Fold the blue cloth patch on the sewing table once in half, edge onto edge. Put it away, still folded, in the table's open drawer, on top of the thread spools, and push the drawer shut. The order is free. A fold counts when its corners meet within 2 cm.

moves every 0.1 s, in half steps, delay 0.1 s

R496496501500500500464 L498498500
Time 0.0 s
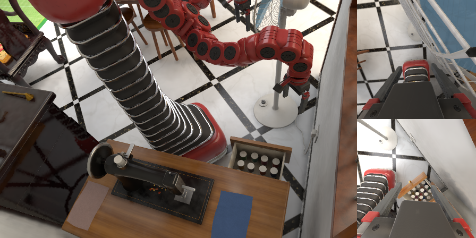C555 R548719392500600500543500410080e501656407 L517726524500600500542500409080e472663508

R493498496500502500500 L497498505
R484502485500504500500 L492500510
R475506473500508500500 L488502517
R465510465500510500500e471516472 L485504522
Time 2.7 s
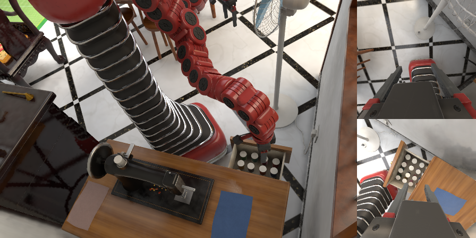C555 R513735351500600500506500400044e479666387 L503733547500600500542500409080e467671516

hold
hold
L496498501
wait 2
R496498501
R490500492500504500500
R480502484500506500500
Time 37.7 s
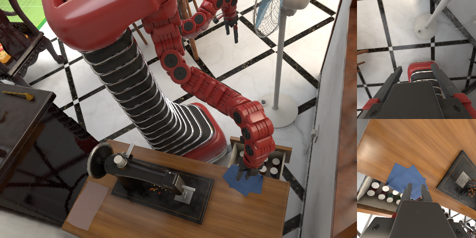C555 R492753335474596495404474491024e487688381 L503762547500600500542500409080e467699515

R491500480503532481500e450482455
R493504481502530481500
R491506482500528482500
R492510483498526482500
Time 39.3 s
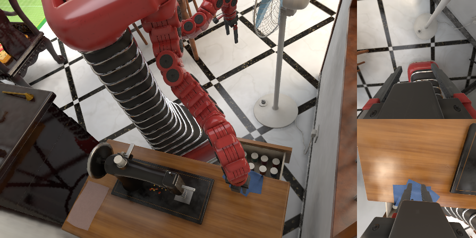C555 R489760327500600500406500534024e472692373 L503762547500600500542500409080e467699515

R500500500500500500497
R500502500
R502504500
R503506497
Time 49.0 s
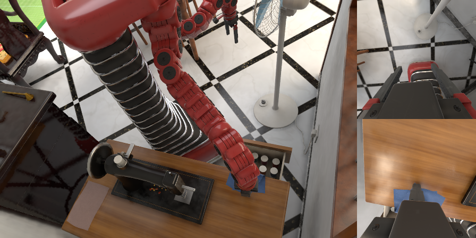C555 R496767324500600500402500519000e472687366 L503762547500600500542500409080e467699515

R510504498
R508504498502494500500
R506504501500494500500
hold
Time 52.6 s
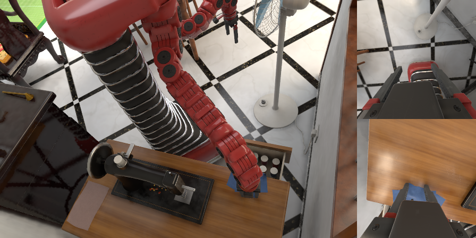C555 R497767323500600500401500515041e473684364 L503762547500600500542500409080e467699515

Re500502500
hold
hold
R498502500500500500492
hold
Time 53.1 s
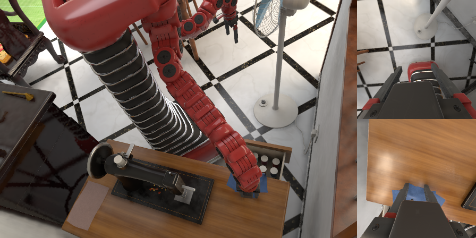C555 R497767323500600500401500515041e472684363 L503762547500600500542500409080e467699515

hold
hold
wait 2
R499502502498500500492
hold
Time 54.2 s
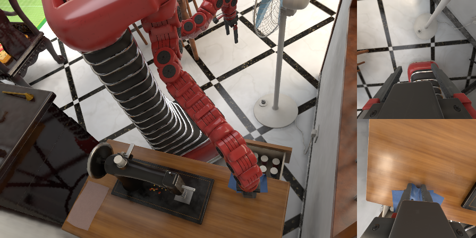C555 R497767323500600500401500515025e473684364 L503762547500600500542500409080e467699515

hold
hold
hold
R499502502
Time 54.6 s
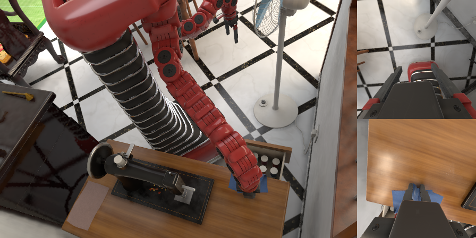C555 R497767323500600500401500515018e473684363 L503762547500600500542500409080e467699515

hold
hold
R499502502498500499492
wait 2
R496502501500500500500
hold
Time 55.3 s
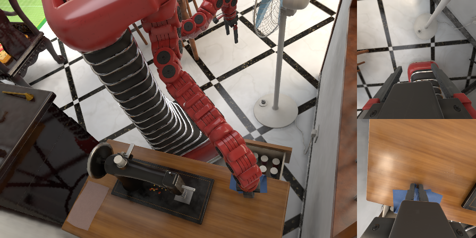C555 R497767323500600499401500515011e472685364 L503762547500600500542500409080e467699515

hold
hold
R498502500500500500495
R498502500500500500495
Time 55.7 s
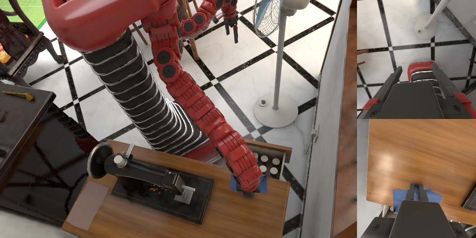C555 R497767323500600500401500515011e472684364 L503762547500600500542500409080e467699515

R498502500500500500495
hold
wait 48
R496498501
R496494501
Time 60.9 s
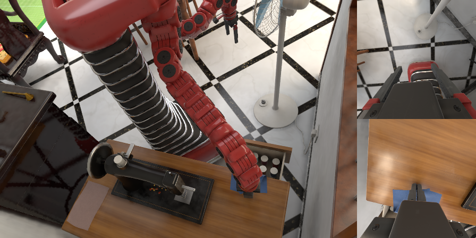C555 R497767323500600500401500515002e472684364 L503762547500600500542500409080e467699515

R496486501
R499478502
R499472504
R499470506
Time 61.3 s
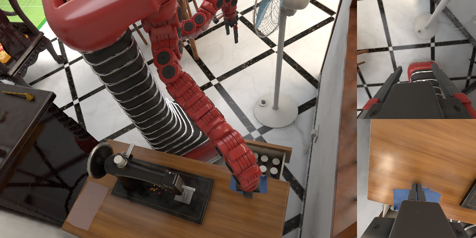C555 R497764323500600500401500515002e472684365 L503762547500600500542500409080e467699515

R499470506e499490506
R500470508e499490506
R499472513
R498476515
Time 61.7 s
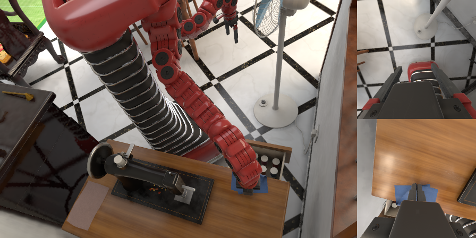C555 R497760324500600499401500515002e472683367 L503762547500600500542500409080e467699515

R498480515
R499484513
hold
hold
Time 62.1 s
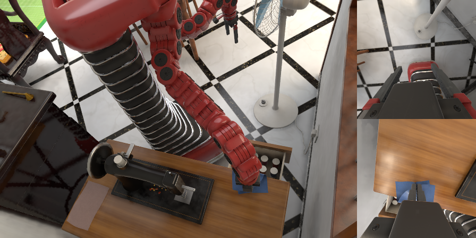C555 R497757326500600500401500515002e472684369 L503762547500600500542500409080e467699515

hold
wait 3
R499494502498500500500
R499488504494500499500
R501484506488498501500
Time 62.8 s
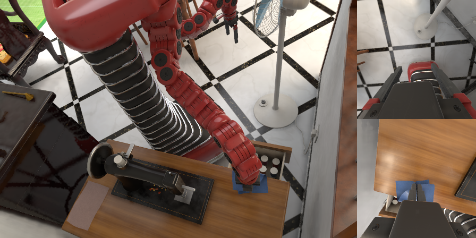C555 R497757326500600499401500515002e473684370 L503762547500600500542500409080e467699515

R502482510486498501500e532524554
R505478511482498502500e547528565
R501476514480498503500e555530573
R502476518478498503500
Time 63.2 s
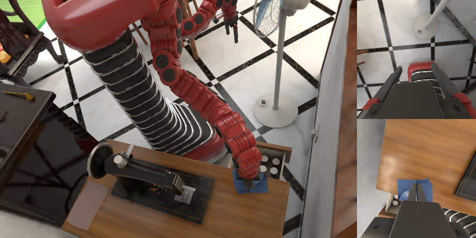C555 R498753328499599490401501513002e479688380 L503762547500600500542500409080e467699515

R499474523478498503500
R498474525477498506500
R498474527477498506500
R498474525475498506500e554524584 Le500500502
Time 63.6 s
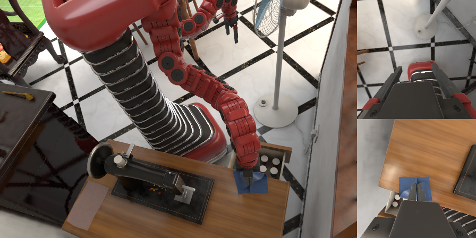C555 R499750330499598479401502512002e485690390 L503762547500600500542500409080e467699515

R502476526477498506500e549524581 Le502500501
R504474526475498506500
R506476525477498506500
R504476524477496506500
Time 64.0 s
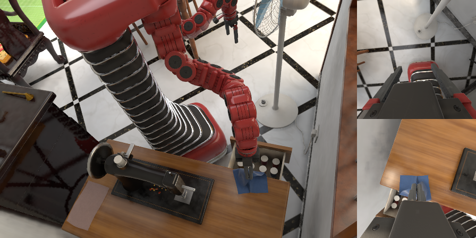C555 R499746335497593465401501511002e494694406 L503762547500600500542500409080e467699515

R503478522478496503500
R503480522480498503500
R503484520484498504500
R500486518486500503500
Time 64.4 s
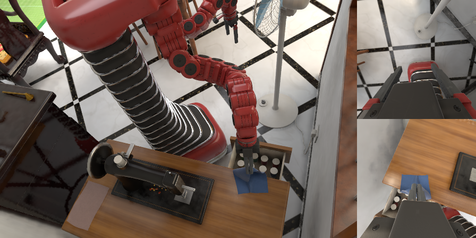C555 R500743339497589454400501509002e497696417 L503762547500600500542500409080e467699515

R500490516490498502500
R499492511492500502500
hold
hold
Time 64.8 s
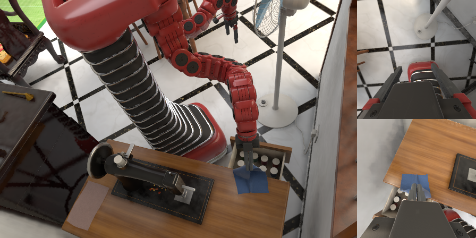C555 R500742341496587450400500508002e498697422 L503762547500600500542500409080e467699515

hold
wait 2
R497496497502500500500
R494496491506498499500
R492496483510498498500
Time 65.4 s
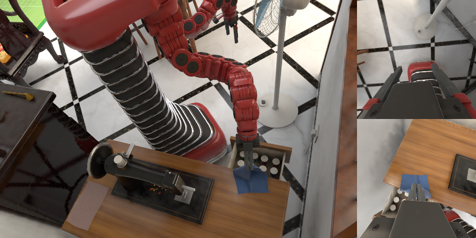C555 R500742340496587451400500508002e498697421 L503762547500600500542500409080e467699515

R489498480512496499500
R490498478516496498500
R488498476518496498500
R487498472518496498500
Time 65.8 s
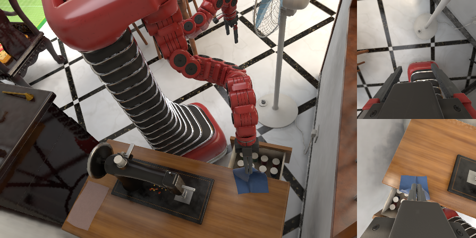C555 R499742337497590457400500507002e497695415 L503762547500600500542500409080e467699515

R484498469520496497500
R484498469520496497500
R484502469520496499500
R485504471520496497500
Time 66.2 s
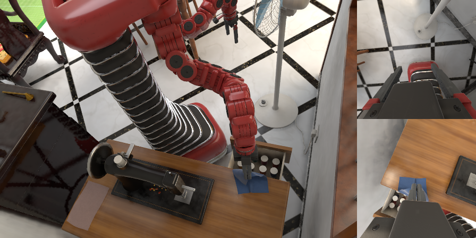C555 R497742331498595468400500505002e492692400 L503762547500600500542500409080e467699515

R485508473520496497500
R485508473518496498500
R487512479516496498500
R489508482514496497500
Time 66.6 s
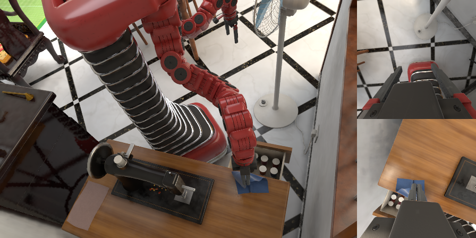C555 R495744327498597478400499503002e485689388 L503762547500600500542500409080e467699515

R491508488512498497500
hold
hold
hold
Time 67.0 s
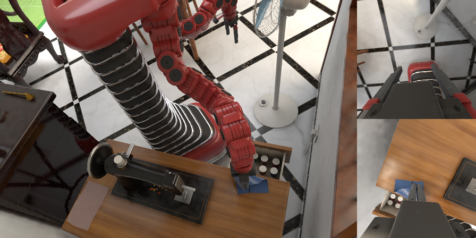C555 R494745325499598483400500502002e481688383 L503762547500600500542500409080e467699515

hold
hold
hold
hold
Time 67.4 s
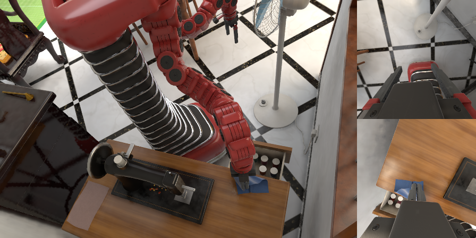C555 R494745325500598483400500502002e481688383 L503762547500600500542500409080e467699515

hold
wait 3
R500500500500498500500
R502504500
R503508497502496500500
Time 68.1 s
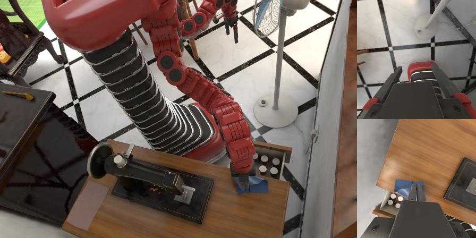C555 R494746325500598483400500501002e481688383 L503762547500600500542500409080e467699515

R505510497
R507510494502496500500
R509512494502496500500
R511514493502496500500
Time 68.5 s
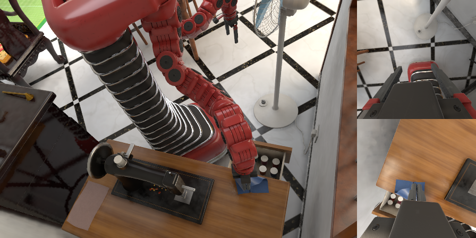C555 R496747324500599484400500499002e480688381 L503762547500600500542500409080e467699515

R513518495504496499500
R515518494504496499500
R516518496504496499500e486490475
R516516498504496499500
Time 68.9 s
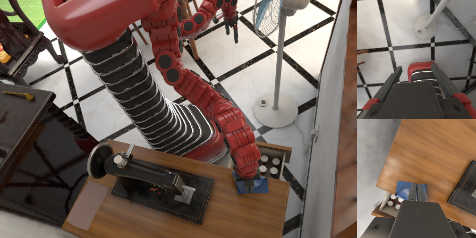C555 R498751323500599486400499497002e478687377 L503762547500600500542500409080e467699515

R514514499504496499500
R515512501
R512510499503498497500
R510506500
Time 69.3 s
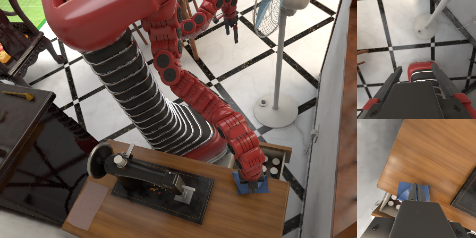C555 R501754323500599488400499495002e477686374 L503762547500600500542500409080e467699515

R506504501504498499500
hold
hold
hold
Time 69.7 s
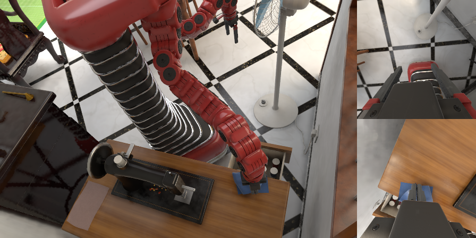C555 R502755323500599490400500494002e477685372 L503762547500600500542500409080e467699515

hold
R497492503498500499500
R495488503
R493482506496498499500
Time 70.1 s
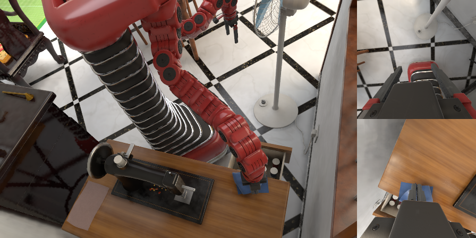C555 R502754323501599489400500494002e477685373 L503762547500600500542500409080e467699515

R489478505
R489474505496496501500
R486470501496496499500
R482470500494496499500
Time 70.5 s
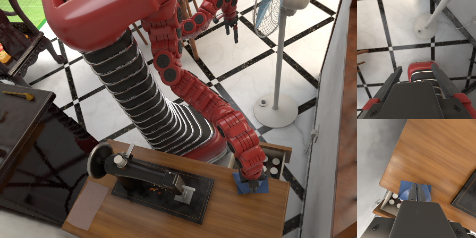C555 R501751323501599487400500493002e478685376 L503762547500600500542500409080e467699515

R480470501494496499500
R475470500494496499500
R472468496494496501500
R466472496494494501500e505504513
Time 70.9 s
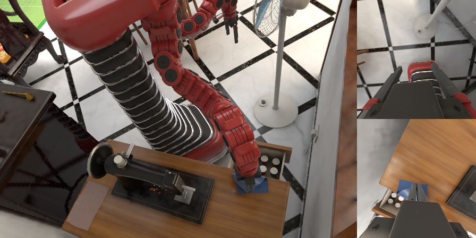C555 R497746323502599484400501490002e479686380 L503762547500600500542500409080e467699515

R466472494494494499500
R466476494494492499500
R465482492494494499500
R465490492496492501500
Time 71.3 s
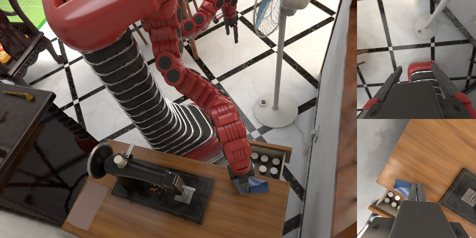C555 R492742322503598480401501487002e479686382 L503762547500600500542500409080e467699515

R466498494
R468500494500492502500
R472502495
R476502496500494500500
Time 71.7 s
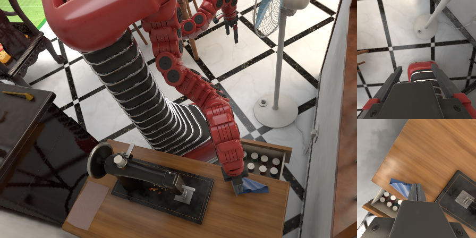C555 R487742321503598480402500483002e477687381 L503762547500600500542500409080e467699515

R483502496500496500500
hold
hold
R496498501
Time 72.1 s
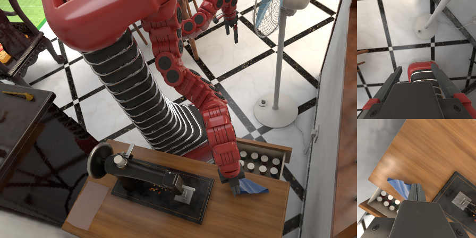C555 R485743320504598480402500481002e475688381 L503762547500600500542500409080e467699515

hold
hold
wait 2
R498502500
R498506500
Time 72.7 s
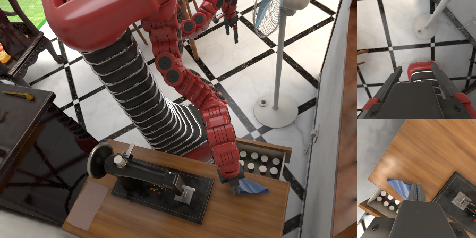C555 R485743320504598480402500481002e475688381 L503762547500600500542500409080e467699515

R498512500
R500514500
R504512499
R508510498
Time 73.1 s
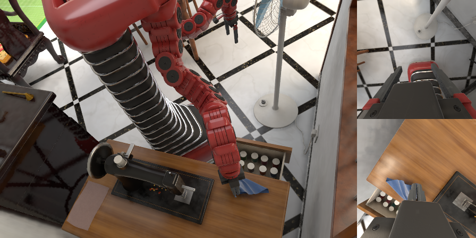C555 R486746320504598480402500481002e475689381 L503762547500600500542500409080e467699515

R514506497500502500500
R519506495502504500500
R525504494502506500500
R530502495502508500500
